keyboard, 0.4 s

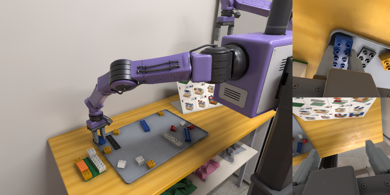R 470 166 1190, 0 100 0, 88 0 47, 94. L -255 610 792, 0 100 0, 69 0 73, 31. Base. Camera 640, -1 43 90, 100 2 0

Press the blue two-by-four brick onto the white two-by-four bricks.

L> d6 r49 s57 e3 x10
